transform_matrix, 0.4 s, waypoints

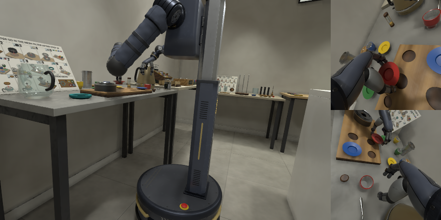R 400 -300 934, 0 0 -100, 65 76 0, 51, tips 15 14 124, 24 79 125, 6 80 125, -10 40 66, -22 39 59. L 479 -36 877, 2 -1 -100, -64 77 -2, 73, tips 15 -3 125, 24 -91 125, 6 -91 125, -10 -43 55, -22 -42 50. Base. Camera -228 1029 931, 32 -93 -19, -94 -34 7
right matrix: -0.763 0.646 -0.001 0.400 0.646 0.763 0.002 -0.300 0.002 0.000 -1.000 0.934; gripper: 0.051; thumb: 0.015 0.014 0.124; index: 0.024 0.079 0.125; middle: 0.006 0.080 0.125; ring: -0.010 0.040 0.066; little: -0.022 0.039 0.059
left matrix: -0.767 -0.642 0.017 0.479 -0.642 0.767 -0.013 -0.036 -0.004 -0.021 -1.000 0.877; gripper: 0.073; thumb: 0.015 -0.003 0.125; index: 0.024 -0.091 0.125; middle: 0.006 -0.091 0.125; ring: -0.010 -0.043 0.055; little: -0.022 -0.042 0.050
base: 0.000 0.000 0.000

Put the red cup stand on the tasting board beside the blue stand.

right matrix: -0.763 0.646 0.000 0.400 0.646 0.763 0.001 -0.300 0.001 0.000 -1.000 0.934; ring: -0.010 0.040 0.065; little: -0.021 0.039 0.059
left matrix: -0.721 -0.693 0.008 0.384 -0.693 0.721 -0.013 -0.018 0.003 -0.015 -1.000 0.870; gripper: 0.058; thumb: 0.016 -0.015 0.125; index: 0.023 -0.086 0.126; middle: 0.006 -0.085 0.125; ring: -0.010 -0.043 0.056; little: -0.021 -0.041 0.051
